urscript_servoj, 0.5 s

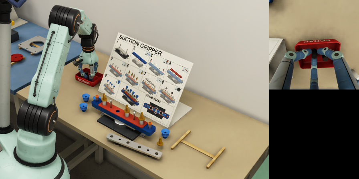R joints -41 27 95 -9 52 -30, 377 336 881, -1 0 -100, 24 97 0, 20, tips 0 -17 146, 16 9 146, -16 9 146. Torso joints 191. Base. Camera -428 -1112 1966, 49 65 -58, 81 -59 2
servoj([-0.7101, 0.4645, 1.6500, -0.1491, 0.9001, -0.5307])
rq_move(220)
set_thumb([0.000, -0.017, 0.146])
set_index([0.016, 0.009, 0.146])
set_middle([-0.016, 0.009, 0.146])
set_torso([0.191])
set_base([0.000, 0.000, 0.0000])

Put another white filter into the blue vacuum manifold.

servoj([-0.7168, 0.4410, 1.6325, -0.1456, 0.9414, -0.5311])
rq_move(208)
set_thumb([0.000, -0.021, 0.146])
set_index([0.019, 0.011, 0.146])
set_middle([-0.019, 0.010, 0.147])
set_base([0.000, 0.000, -0.0001])
